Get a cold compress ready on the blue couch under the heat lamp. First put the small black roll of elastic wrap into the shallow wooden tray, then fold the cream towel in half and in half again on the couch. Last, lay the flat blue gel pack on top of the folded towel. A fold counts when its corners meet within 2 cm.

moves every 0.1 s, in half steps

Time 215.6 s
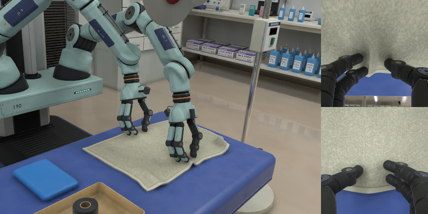C521 R486636540519593469429491430041t500467676i515526678m485534678e411509551 L531636495517594472570508571035t500530676i515469678m485476678e480538587

R498508500497500503500t500504500i500495500m500495500 L498510500499500504500t500496500i500505500m500506500
Ri500495500 Lt500496501i500505500m500506500
Rt500504501i500495500m500495500 Lt500496501i500505500m500506500
R497508497499500504500i500495500m500495500 L498510501498500501500t500495500i500505500m500506499
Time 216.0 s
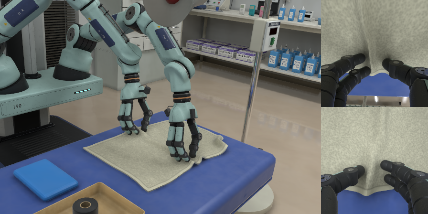C521 R486636540518593468430490430033t500470676i515520678m485531678e411509552 L530636494516594471570510570026t500527677i515474678m485482679e480539588

Rt500504500i500495500 L500510502497500503500t500494500i500505500m500507500
R498510500497500503500t500505500i500495500m500495500 Lt500494500i500505500m500506500
R498510500497500505500i500495500m500495500 L500510500499500504500t500494500i500505500m500506500
R496508499497500505500t500504500i500495500m500495500 L498512500499500504500t500494500i500505500m500506500
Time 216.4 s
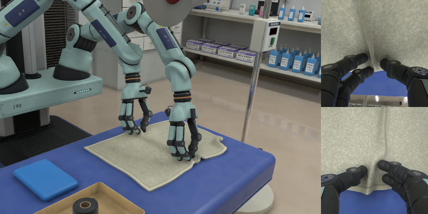C521 R486636540516593467430487430022t500475676i515514678m485526678e412510552 L530636495515594469570512570016t500522677i515478678m485489678e481538589

Rt500504501i500495500m500495500 L500512502499500504500t500493500i500506500m500506500
R496508499497500503500i500495500m500495500 L500510502497500503500t500500499i500506500m500505500
R498508500497500505500t500504501i500495500m500495500 L500510502497500503500i500506500m500506500
R498510500497500505500t500505500i500494500m500495500 L500510500497500505500i500507499
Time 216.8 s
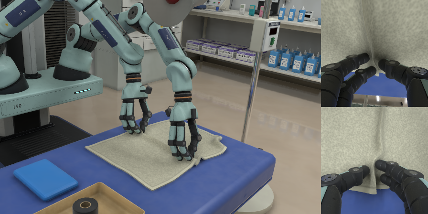C521 R486636540515593465430485430013t500480677i515509679m485522678e412511553 L530636494513594467570515570009t500520676i515482679m485494679e482539590

R498510500497500505500t500505500i500494500m500494500 Lt500495499i500505498m500504498
R498510500497500505500t500505500i500494499 L501510502499500504500t500484495i500512495m500511494
Rt500501500m500494499 Lt500475490i500519492m500518490
Rt500499500m500493499 Lt500474487i500521491m500521489
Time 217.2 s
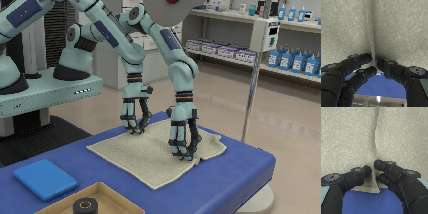C521 R486636540513592464430483430008t500483677i515507679m485519679e413511554 L530637495511593466570517570003t500516676i515486677m485495678e484539591

Ri500497499 Lt500475487
Rm500494499 Lt500475487i500518492
R496510499500500502500t500504499i500494497m500495498
Rt500515494i500486493m500488495
Rt500524489i500479489m500481491
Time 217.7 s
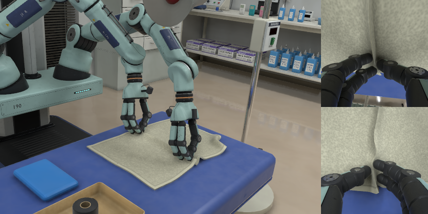C521 R486636540513592464430482430004t500484676i515506679m485514678e413512555 L530637495511593466570517570002t500515675i515488677m485495678e484539591

Rt500525487i500477488m500480491
R498508500
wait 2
R494496492500498502500 L499498498495498505500
R489482487497498503500 L496484491489496512500
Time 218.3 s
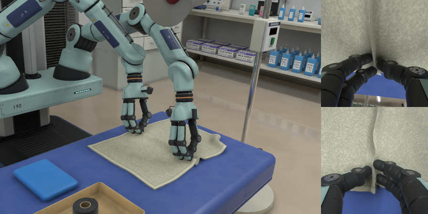C521 R486636539513592463431482430002t500485675i515506678m485512676e413511555 L530636494510593465569518570001t500515675i515489676m485494678e484539592

R484462475497496503500 L494462484483494518500m500522488
R479442468499492504500 L492442475478494521500
R471424453500490502500 L487424468474492522500
R468414448500490502500 L485414463471490524500
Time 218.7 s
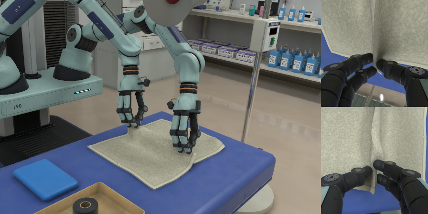C521 R481625533513592463435480427002t500485675i515506679m485512676e405503550 L528626489499588452562538569000t500515675i515491676m485494679e488539597

R466408446497490503500 L485404461469488525500
R467406444495488505500 L485402461469488525500
R469408443490488508500 L487404464466488527500
R469406443487488509500e445466482 L487402464463490526500
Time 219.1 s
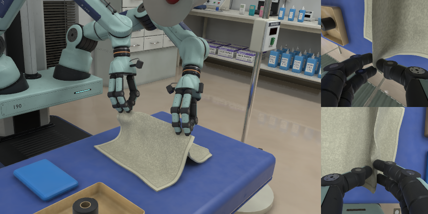C521 R474606521514591460441475423002t500485675i515506679m485512676e391493545 L524605481490575434547562563000t500515675i515491676m485494679e491536604

R471408445487490511500 L487406464460490527500
R471408443485490511500 L485408463461488525500
R473414450485490509500 L486414467464488522500
R476422455487490509500 L488422472468490519500
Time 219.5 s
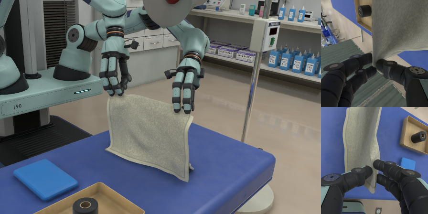C521 R468587509512587453450464421002t500485675i515506679m485512677e380487543 L521585473485553416530583547000t500514675i515491676m485494679e495536611

R481438462490492508500 L491436477473492516500
R485452469492494506500 L492450482478494513500
R491468479 L497466489483496508500
R493480488496498501500 L496480493
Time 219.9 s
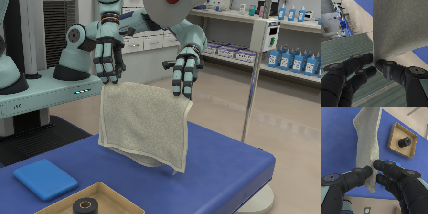C521 R465576503510585449455458421002t500485675i515506679m485512677e375484542 L519574469485538409520592535000t500514675i515491676m485494679e497538614

R497492495 L499492496496500501500
hold
hold
hold
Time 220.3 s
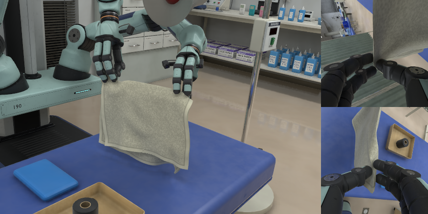C521 R465575502511585448455457421002t500485675i515506679m485512677e374484543 L519573468485536408519592533000t500514675i515491676m485494679e497539614

hold
hold
hold
hold
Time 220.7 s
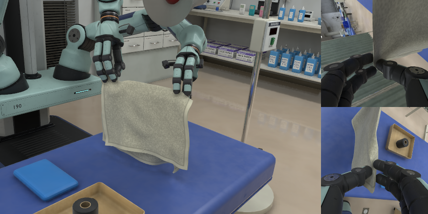C521 R465575502511585448455457421002t500485675i515506679m485512677e374484543 L519573468485536408519592533000t500514675i515491676m485494679e497539614

hold
hold
hold
hold
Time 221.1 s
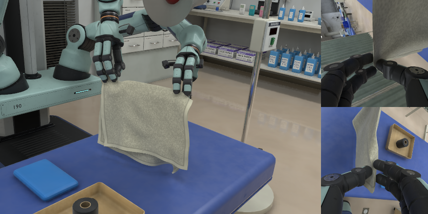C521 R465575502511585448455457421002t500485675i515506679m485512677e374484543 L519573468485536408519592533000t500514675i515491676m485494679e497539614

hold
hold
hold
hold
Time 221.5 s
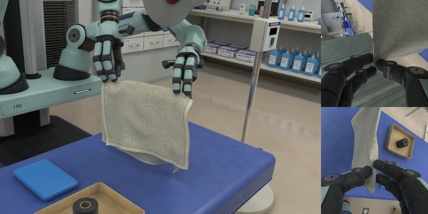C521 R465575502511585448455457421002t500485675i515506679m485512677e374484543 L519573468485536408519592533000t500514675i515491676m485494679e497539614

hold
hold
hold
hold
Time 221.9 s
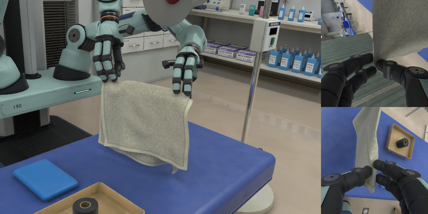C521 R465575502511585448455457421002t500485675i515506679m485512677e374484543 L519573468485536408519592533000t500514675i515491676m485494679e497539614

hold
hold
hold
hold
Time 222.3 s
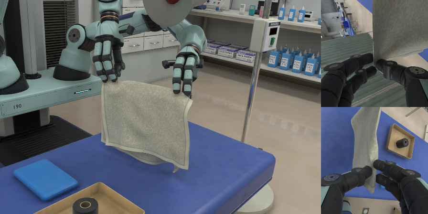C521 R465575502511585448455457421002t500485675i515506679m485512677e374484543 L519573468485536408519592533000t500514675i515491676m485494679e497539614

hold
hold
hold
hold
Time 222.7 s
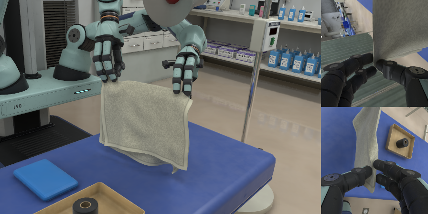C521 R465575502511585448455457421002t500485675i515506679m485512677e374484543 L519573468485536408519592533000t500514675i515491676m485494679e497539614

hold
hold
hold
hold
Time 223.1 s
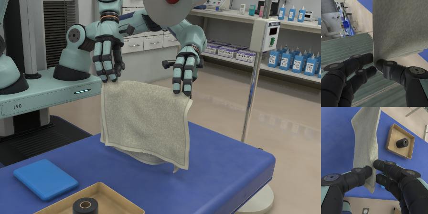C521 R465575502511585448455457421002t500485675i515506679m485512677e374484543 L519573468485536408519592533000t500514675i515491676m485494679e497539614

hold
hold
hold
hold
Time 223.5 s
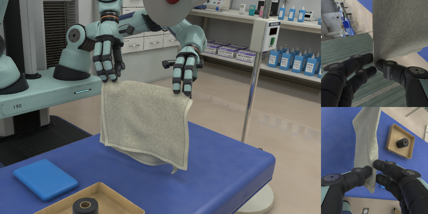C521 R465575502511585448455457421002t500485675i515506679m485512677e374484543 L519573468485536408519592533000t500514675i515491676m485494679e497539614

hold
hold
hold
hold
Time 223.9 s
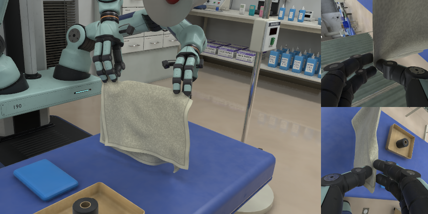C521 R465575502511585448455457421002t500485675i515506679m485512677e374484543 L519573468485536408519592533000t500514675i515491676m485494679e497539614

hold
hold
hold
hold
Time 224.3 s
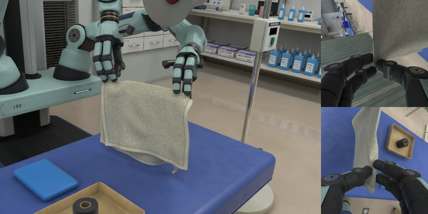C521 R465575502511585448455457421002t500485675i515506679m485512677e374484543 L519573468485536408519592533000t500514675i515491676m485494679e497539614

hold
hold
hold
hold
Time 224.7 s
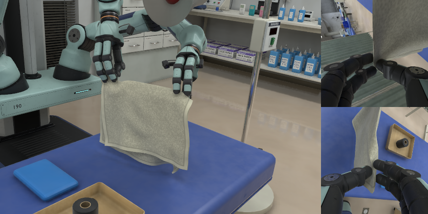C521 R465575502511585448455457421002t500485675i515506679m485512677e374484543 L519573468485536408519592533000t500514675i515491676m485494679e497539614

hold
hold
hold
R503502505500500502500 L503504505
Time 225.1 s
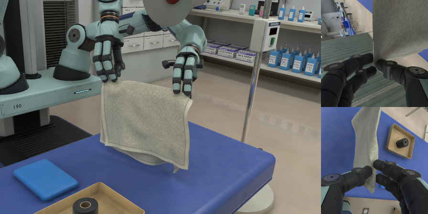C521 R465575502511585448455457421002t500485675i515506679m485512677e374484543 L519573468485536408519592533000t500514675i515491676m485494679e497539614

R505506512 L507508512502500499500
R512514526498500501500 L514516524505498497500
R519522538495500503500 L518520535507498496500
R528528552493500504500 L528528551510500494500
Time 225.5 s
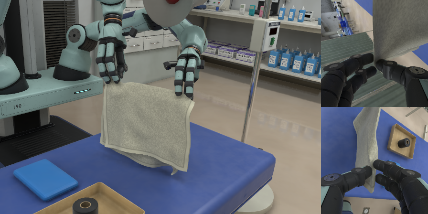C521 R467577507509584446456455422002t500485675i515506679m485512677e378485545 L521576473486539409521591536000t500514675i515491676m485494679e498538618

R534534562493500504500 L536534563510500494500
R538536569493500504500 L538538569512500493500
R540540572493500504500 L540542572515498491500
R540548572491500504500 L541546574515498491500
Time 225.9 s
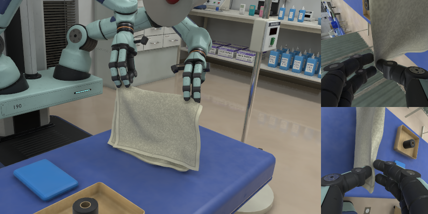C521 R475585520506581442457450425001t500485675i515506679m485512677e390490554 L530584487489547413525586544000t500514675i515491676m485494679e500536627

R539556574491500504500 L541558574515500491500
R541566574493498504500 L541568574515500491500
R541572574493498504500 L539574574515500491500
R541578574493500504500e567566554 L541578574515498491500
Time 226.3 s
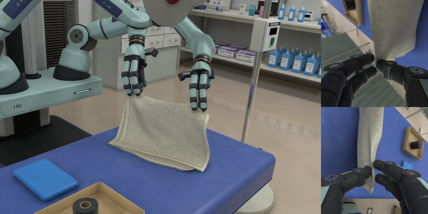C521 R483598535504578437459444428001t500485675i515506679m485512677e404501566 L538598502493556418530580552000t500514675i515491676m485494679e502536635

R541580574491500504500 L541580574514498493500
R540582570491500504500 L541582574515498491500
R539584574493498504500 L541584574515500491500
R539584574493498504500 L540584572515500491500
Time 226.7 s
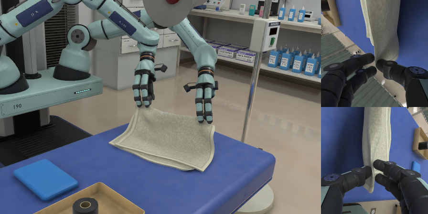C521 R492615550501574433461438432001t500485675i515506679m485512677e418518579 L547615518498564423534573560000t500514675i515491676m485494679e504540642

R540580570493498504500 L540582572515498491500
R536572563493498502500 L535572565512498493500
R530560553494500500500 L530560553512500495500
R521542538496500501500 L522542536509500496500
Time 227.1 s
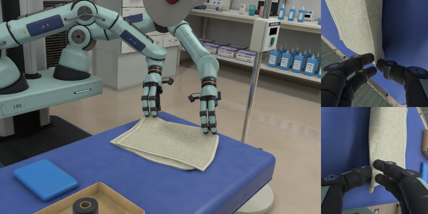C521 R499630564499570429463434435001t500485675i515506679m485512677e426538591 L555630532501570429537565566000t500514675i515491676m485494678e506544646

R513524522 L513524522
R506510510500498500500 L504510509503500497500
L501504504
hold
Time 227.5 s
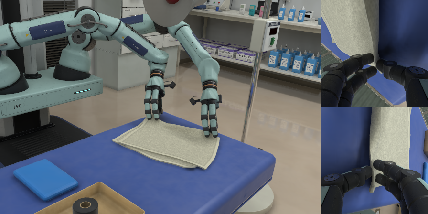C521 R501634567499570428463433436001t500485675i515506679m485512677e427544594 L557634535503572431539563567000t500514675i515491676m485494678e506545647

L500500500
hold
hold
hold
R496492493498500500500 L496492493500500502500
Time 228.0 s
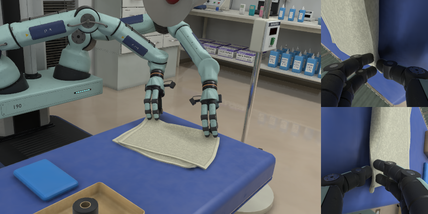C521 R501634566499570428463433436001t500485675i515506679m485512677e427543594 L557634535503572431539563567000t500514675i515491676m485494678e506545646

R491482485498500501500 L491484485498500501500
R486468472495500503500 L485468471495500503500
R477454459490500506500 L477454459493500504500
R469436445488500507500 L469436443490500506500
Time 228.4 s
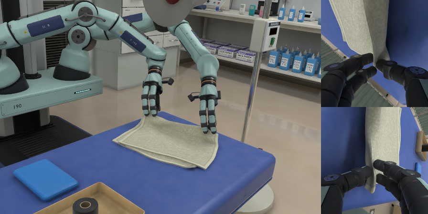C521 R497626560497566425465429439001t500485675i515506679m485512677e425537593 L553626528501569428537567565000t500514675i515491676m485494678e505543645

R461422432485500509500e479436478 L463422433488502507500
R458412423483502510500 L458410423485502509500
R455408418481502510500 L457408419485502511500
R453406418481500510500 L453408416485502511500
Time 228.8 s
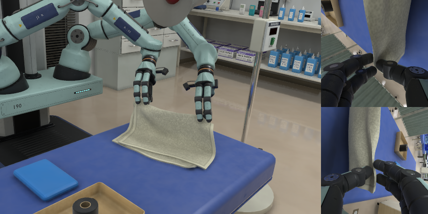C521 R488607544494557418470420447001t500485675i515507679m485512677e419523588 L544608512495562422533575557000t500514675i515491676m485494678e503538639

R453408416481502512500 L455408418483500510500
R453410418481502512500 L455410418483500510500
R454416420481502512500 L455416418483502510500
R455424418481500512500 L455426418483502508500
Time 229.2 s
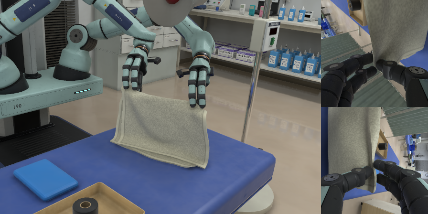C521 R478589526490545411476412458001t500485675i515507679m485512677e411511585 L534589495490552415527583548000t500514675i515491676m485494678e501535632

R455436418481500512500 L455438418483502508500
R456446421481502510500 L456448421485500509500
R459456426483502508500e483478479 L459456426485500509500
R463464435485500509500 L465464435486500507500
